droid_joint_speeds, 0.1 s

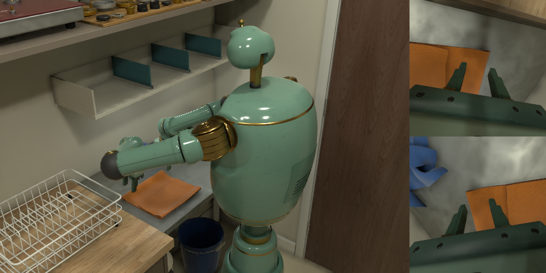R joints 66 10 -85 78 82 -96 6, 493 -12 932, 19 1 -98, -98 -3 -19, 44. L joints 73 39 -95 93 85 -79 -9, 496 194 932, 20 -1 -98, 98 -5 20, 44. Torso joints 437. Base. Camera -610 1098 1919, 54 -69 -48, -79 -61 -1

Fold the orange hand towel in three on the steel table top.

[-0.02, 0.04, -0.05, 0.08, -0.46, 0.20, 0.06, 0.60, -0.07, 0.04, 0.03, 0.09, -0.55, 0.19, 0.17, 0.60, 0.000, 0.000, 0.000, 0.00]
